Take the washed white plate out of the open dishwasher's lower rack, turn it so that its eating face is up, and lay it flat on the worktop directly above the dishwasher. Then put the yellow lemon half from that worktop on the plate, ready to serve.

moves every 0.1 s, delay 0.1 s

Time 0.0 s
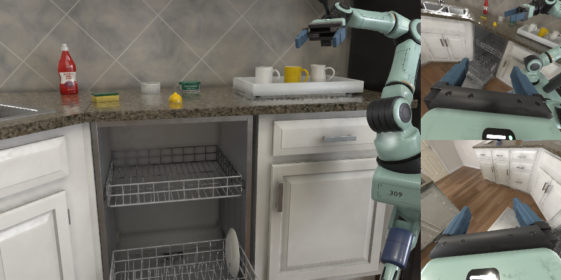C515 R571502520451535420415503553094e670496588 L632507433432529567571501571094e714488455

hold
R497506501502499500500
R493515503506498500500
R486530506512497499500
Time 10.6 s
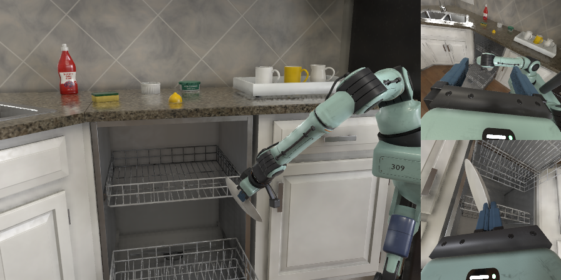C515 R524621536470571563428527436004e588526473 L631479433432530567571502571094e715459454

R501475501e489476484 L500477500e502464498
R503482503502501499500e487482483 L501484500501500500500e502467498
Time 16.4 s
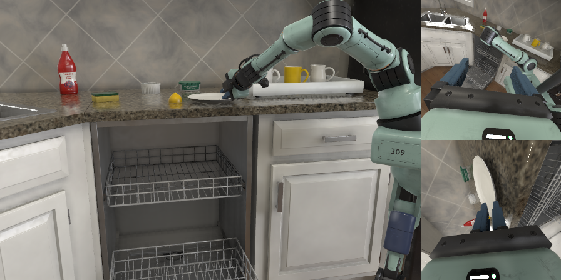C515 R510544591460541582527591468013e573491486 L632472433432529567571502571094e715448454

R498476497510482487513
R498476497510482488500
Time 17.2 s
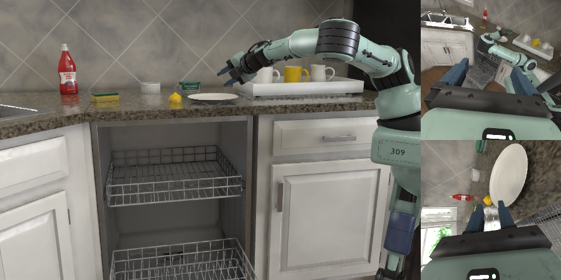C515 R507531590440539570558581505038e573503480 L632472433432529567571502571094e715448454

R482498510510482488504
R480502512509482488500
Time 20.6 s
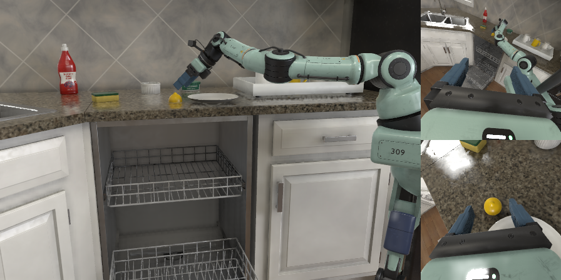C515 R465543614429568519527501596078e551520545 L632472433432529567571502571094e715448454

R486522503
R490520503
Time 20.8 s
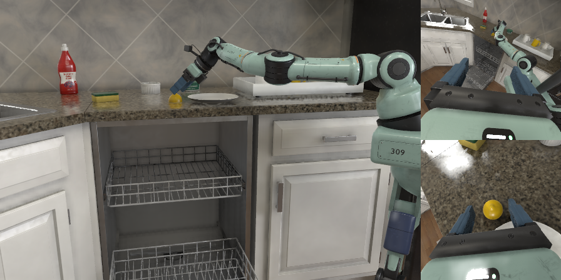C515 R462547614429568519527501596075e551521548 L632472433432529567571502571094e715448454

R493517501
R495513502
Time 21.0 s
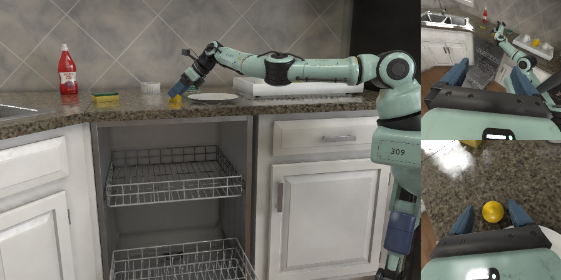C515 R460550615429568519526501597075e552523550 L632472433432529567571502571094e715448454

R497508500
hold
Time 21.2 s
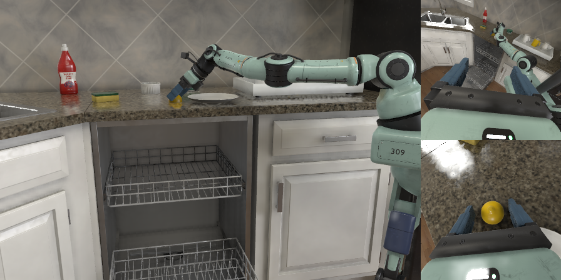C515 R459553615429568519526501597075e552523550 L632472433432529567571502571094e715448454

hold
R500500500500500500493
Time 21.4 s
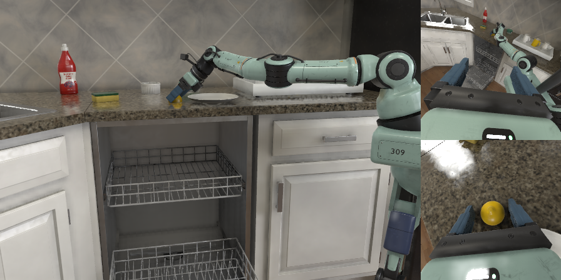C515 R459553615429568519526501597075e552523550 L632472433432529567571502571094e715448454

hold
R500500500500500500479
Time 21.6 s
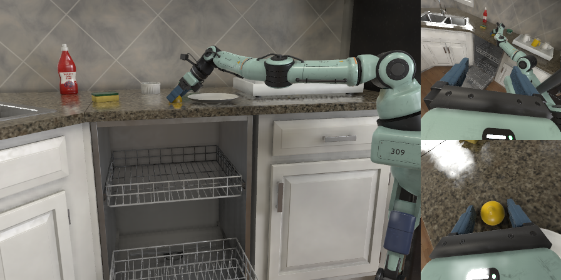C515 R459553615429568519526501597068e552523550 L632472433432529567571502571094e715448454

hold
hold
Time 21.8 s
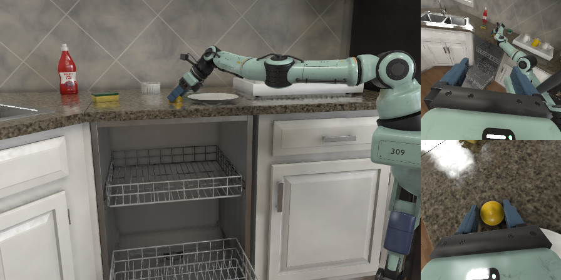C515 R459553615429568519526501597052e552523550 L632472433432529567571502571094e715448454

hold
hold
hold
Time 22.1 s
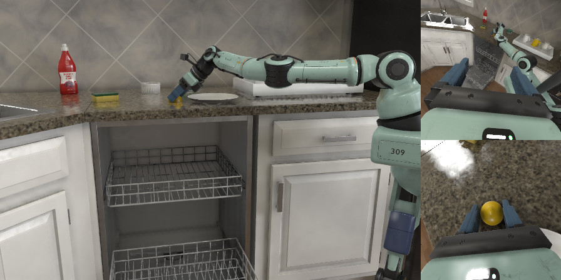C515 R459553615429568519526501597050e552524550 L632472433432529567571502571094e715448454

R500492500
R501483500
R505469501
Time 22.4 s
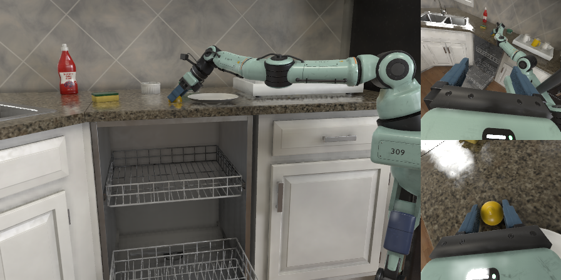C515 R459551615429568519526501597050e552522550 L632472433432529567571502571094e715448454

R512463501
R529466502500498500500e497489485
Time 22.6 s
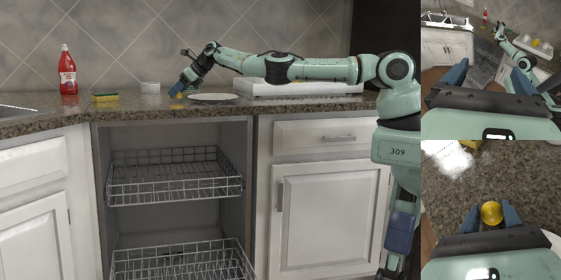C515 R460545615429568519526501596050e552519550 L632472433432529567571502571094e715448454

R546477502500496500500
R559488503500494500500
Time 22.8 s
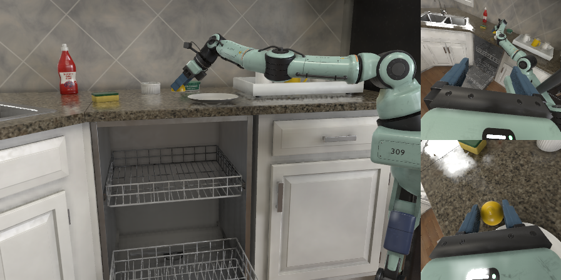C515 R467540616429568518525501597050e551518546 L632472433432529567571502571094e715448454

R565496503500493500500
R566502504500493499500
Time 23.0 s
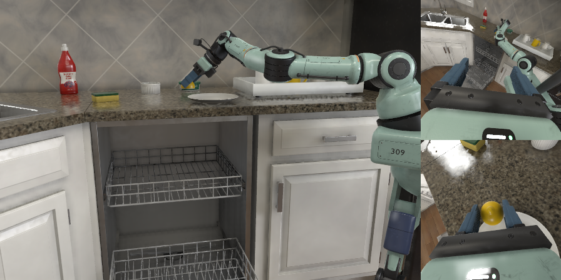C515 R477539617428568515521500598050e551518542 L632472433432529567571502571094e715448454

R563508504500494499500e499506492
R549518503500495499500e500512496
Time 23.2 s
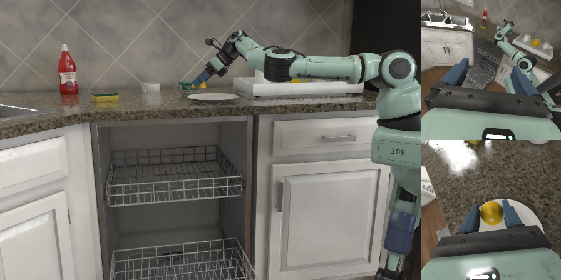C515 R488540618427568513518500598050e550519540 L632472433432529567571502571094e715448454

R532527501e500517498
R515531500
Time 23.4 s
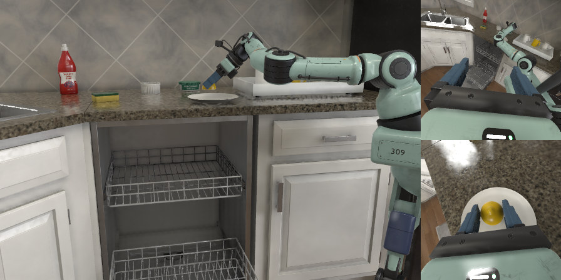C515 R495543618427568511515500599050e550521540 L632472433432529567571502571094e715448454

R506527500
R501520500
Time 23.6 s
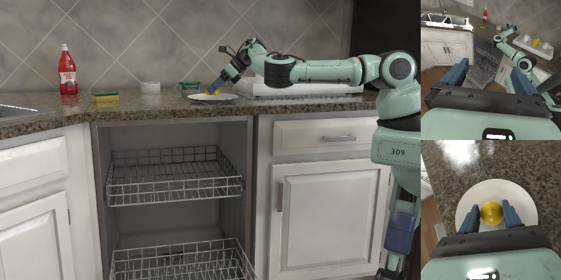C515 R496549618428568511515500599050e551524539 L632472433432529567571502571094e715448454

R500512500
hold
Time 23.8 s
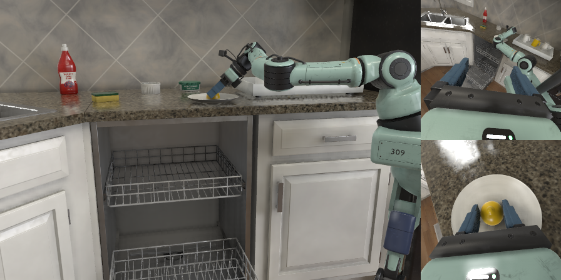C515 R496551618428568511515500599050e551525539 L632472433432529567571502571094e715448454

hold
hold
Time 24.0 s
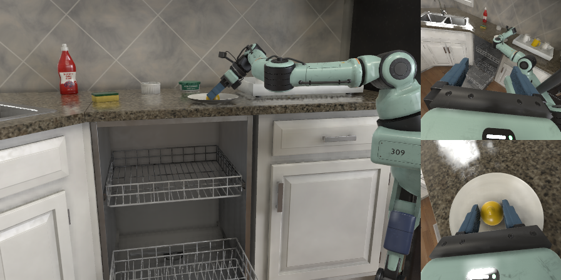C515 R496552618428568511515500599050e551525539 L632472433432529567571502571094e715448454

hold
R500500500500500500523
hold
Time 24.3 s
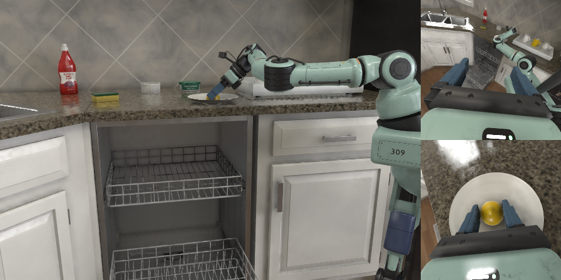C515 R496552618428568511515500599062e551525539 L632472433432529567571502571094e715448454

hold
hold
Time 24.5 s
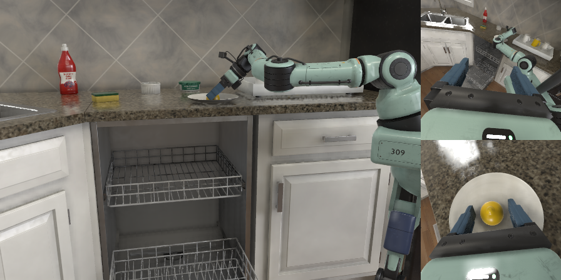C515 R496552618428568511515500599073e551525539 L632472433432529567571502571094e715448454

R502496500
R504490499
R509480499
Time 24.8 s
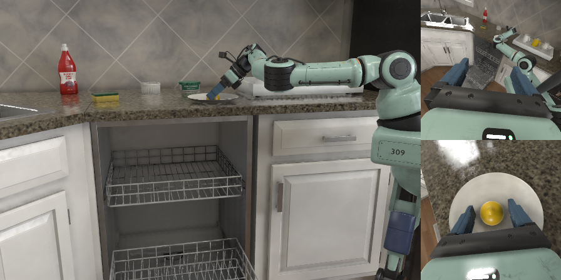C515 R496551618428568511515500599073e551525539 L632472433432529567571502571094e715448454

R513472497
R519463497e499483500
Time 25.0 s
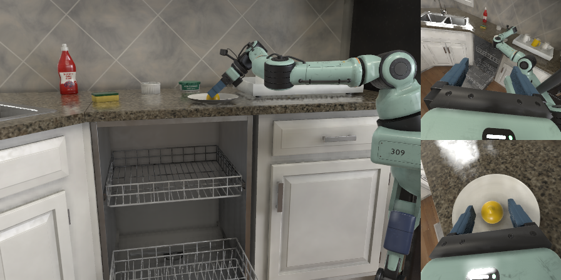C515 R498547618428568511515500599073e550523539 L632472433432529567571502571094e715448454

R525456496e500480500
R531453495e501470499
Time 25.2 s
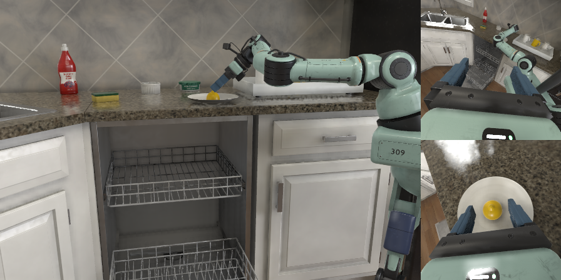C515 R502540617428568511515500599073e550520539 L632472433432529567571502571094e715448454

R535451494e504453495
R534456494e507445493
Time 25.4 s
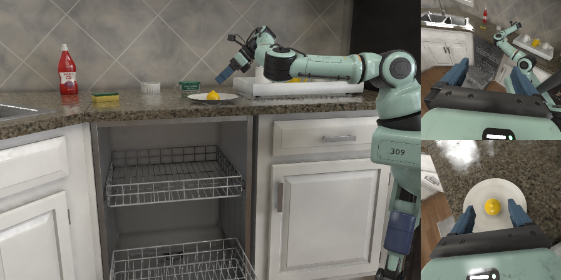C515 R508532616428568511515500599073e551513538 L632472433432529567571501571094e715448454

R529463495e509448492
R520476496e508463495
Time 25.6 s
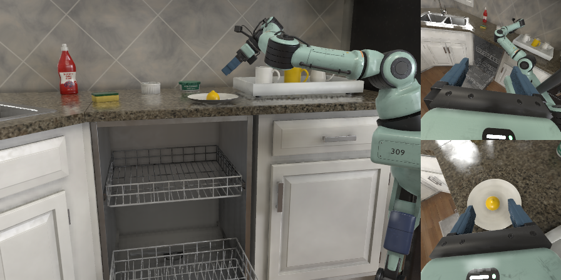C515 R513525616427568511515500599073e552504537 L632472433432529567571502571094e715448454

R510487498
R504495499
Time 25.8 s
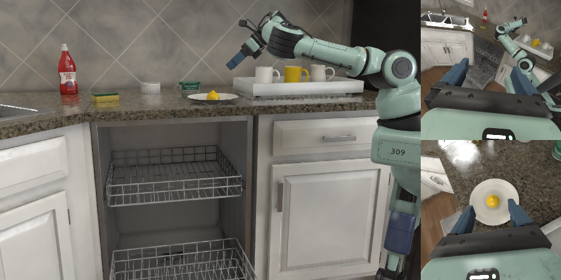C515 R516522615427568511515500599073e553499536 L632472433432529567571502571094e715448454

R501499500
hold
